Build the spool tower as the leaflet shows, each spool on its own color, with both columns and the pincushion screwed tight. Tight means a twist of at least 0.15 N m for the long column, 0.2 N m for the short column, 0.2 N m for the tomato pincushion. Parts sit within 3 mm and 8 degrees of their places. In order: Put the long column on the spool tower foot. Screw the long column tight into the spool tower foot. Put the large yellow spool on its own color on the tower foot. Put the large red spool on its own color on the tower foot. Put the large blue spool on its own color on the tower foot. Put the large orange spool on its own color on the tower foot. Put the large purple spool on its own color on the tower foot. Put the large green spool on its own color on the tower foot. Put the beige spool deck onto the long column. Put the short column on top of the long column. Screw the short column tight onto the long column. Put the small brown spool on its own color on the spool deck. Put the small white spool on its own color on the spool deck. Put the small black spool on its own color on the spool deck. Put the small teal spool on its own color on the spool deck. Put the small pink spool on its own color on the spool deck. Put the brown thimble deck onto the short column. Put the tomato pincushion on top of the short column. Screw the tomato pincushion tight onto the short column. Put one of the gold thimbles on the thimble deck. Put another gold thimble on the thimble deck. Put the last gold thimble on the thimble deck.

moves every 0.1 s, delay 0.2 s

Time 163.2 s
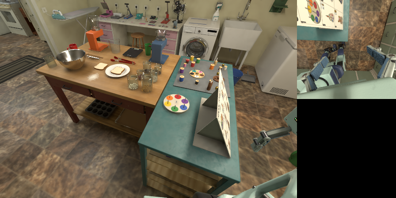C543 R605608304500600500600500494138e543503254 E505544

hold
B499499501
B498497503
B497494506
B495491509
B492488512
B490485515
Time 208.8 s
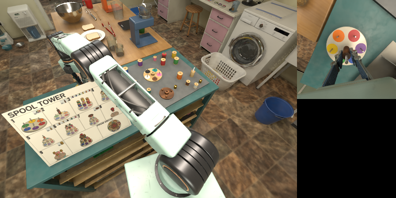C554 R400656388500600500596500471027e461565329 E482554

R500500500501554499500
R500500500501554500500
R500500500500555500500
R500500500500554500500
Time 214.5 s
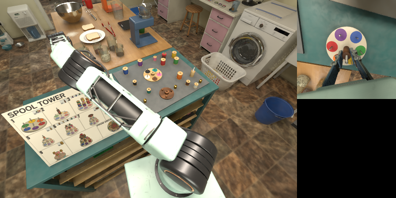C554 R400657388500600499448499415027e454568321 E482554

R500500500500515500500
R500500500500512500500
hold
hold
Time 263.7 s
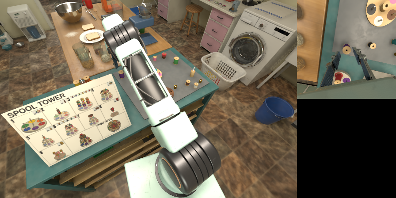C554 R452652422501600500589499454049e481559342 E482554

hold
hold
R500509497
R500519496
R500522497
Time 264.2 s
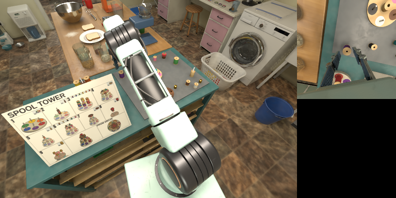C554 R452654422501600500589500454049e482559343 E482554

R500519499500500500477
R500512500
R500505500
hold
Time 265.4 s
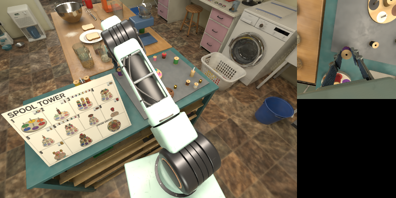C554 R449654418500600501589500454034e480555340 E482554

R499499498499500500500
R500500500
hold
R498499499
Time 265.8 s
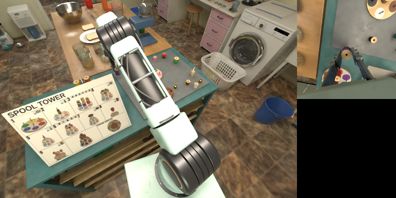C554 R448652416501600500589499454034e479554339 E482554

R491495491
R481490482
R471488472500499499500
R465489464
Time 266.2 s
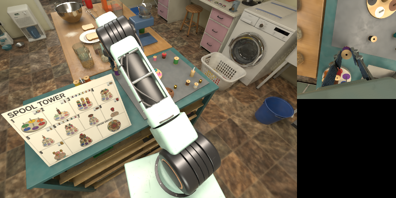C554 R446651415500600500589500454034e478553338 E482554

R463491461500499500500
R464493460
R464494460499499500500
R463496462
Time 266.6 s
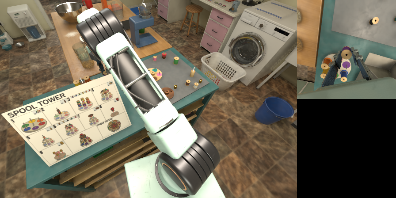C554 R430646398501600501589499455034e470544325 E482554

R471502470
R479508477
R489511488
R496511496
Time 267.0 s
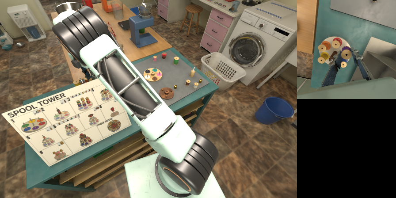C554 R418645384501600500590499456034e466542319 E482554

R500507500e497503499
hold
hold
hold
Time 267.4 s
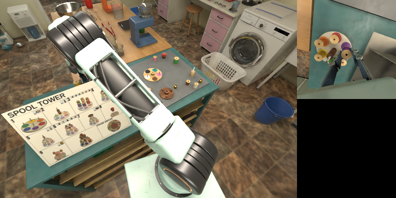C554 R415649381501600500590499456034e463544317 E482554

R499503501
R498505501
R498508500
R499509500
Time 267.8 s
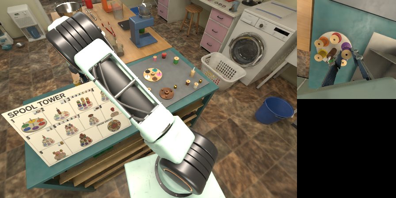C554 R415650381501600500590499456034e463544317 E482554

R501514500
R501518500
R501519501
R500516501
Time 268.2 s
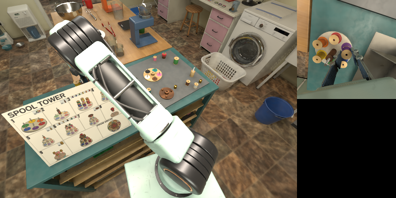C554 R414654381501600500590499456034e462547318 E482554

R500509501
hold
hold
R500500500500500500514
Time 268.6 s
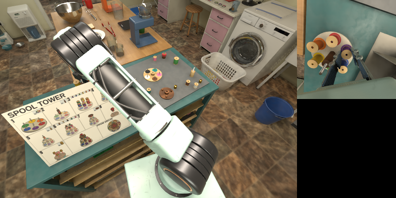C554 R414660381501600500590499456034e461550320 E482554

R500498500501500500509
R500490500
R500483499
R500478499
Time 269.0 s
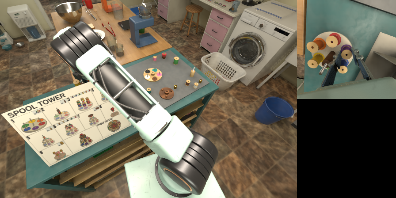C554 R414660381501600500590499456043e461548319 E482554

R502477500
R512480506500499500500
R525484513500499500506
R537489521500499499500
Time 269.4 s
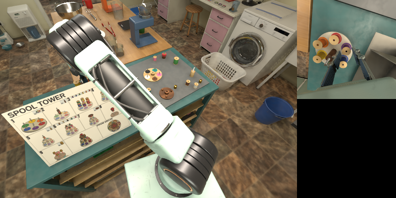C554 R415651381501600501590500456044e463544317 E482554

R545493525501498499500
R546498526502498499500
R545500526502497499500
R545500526503496498500
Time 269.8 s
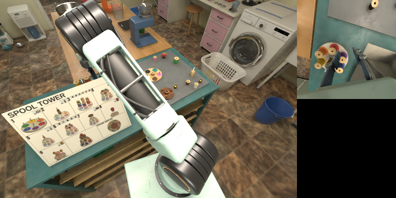C554 R430646389501600502591500458050e470539320 E482554

R548501526503496498500
R546501524503497498500
R546501524503497498500
R545500524504496499500
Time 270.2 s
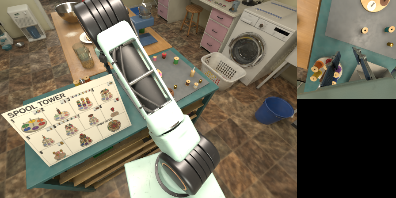C554 R450646401503600506593500463050e478536326 E482554

R546500524504496499500
R545500524503496498500
R543501524503496498500
R543502525504496499500
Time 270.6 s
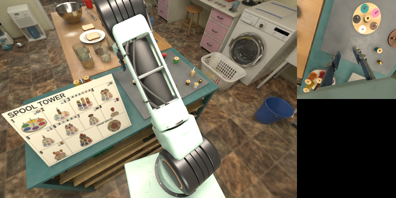C554 R470646412504599511595500468050e487535330 E482554

R544501526504497499500
R545500526503497499500
R546500526504496499500
R547500526504496499500
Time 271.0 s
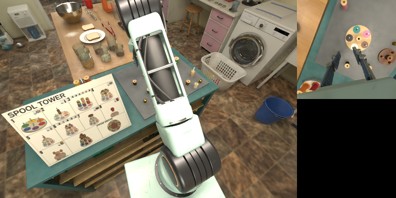C554 R491647425505598517597499474050e498537338 E482554

R546501525504496499500
R545502525504496499500
R545501524504497499500
R545500524504497499500
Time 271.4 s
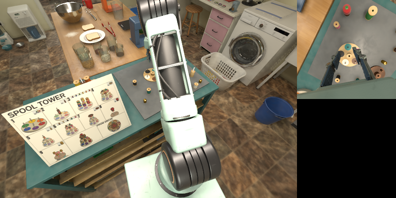C554 R512647437505597522598499481050e509541344 E482554

R545500526504497499500
R546501527503497499500
R545502527502497500500
R542505524502498500500
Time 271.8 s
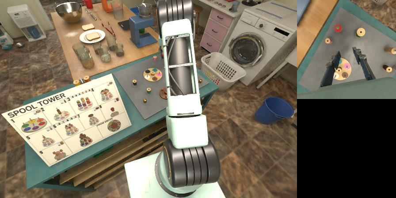C554 R529647447505596527599499485050e518546348 E482554

R536508519
R523510512
R510511506
R502507502
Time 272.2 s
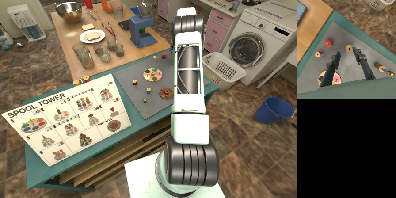C554 R547650458504596528599499488050e530559354 E482554

hold
hold
R500500500
R500502500
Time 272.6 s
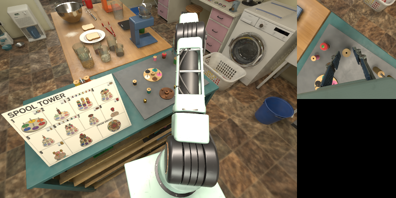C554 R550653459504596529599499488050e532563356 E482554

R499510499
R498519498
R498522499
R499519500500500500477
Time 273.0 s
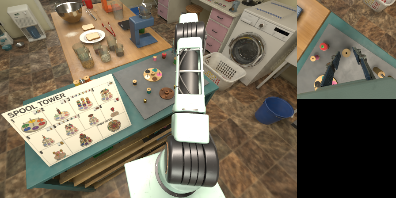C554 R550655459504596529599499487050e532564356 E482554

R500512500
R501506499
hold
R500499499
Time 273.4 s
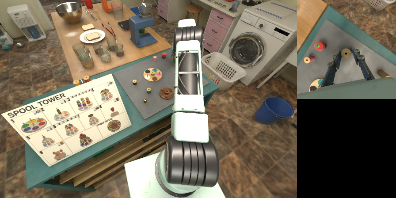C554 R549662459504596529599499487036e532567357 E482554

R500492500
R499483500
R496480499
R492482497
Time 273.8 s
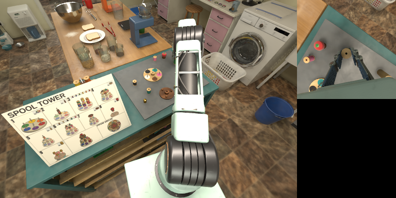C554 R549660458504596529599499487033e532564356 E482554

R487488494
R484492493
R490496495
R497499498
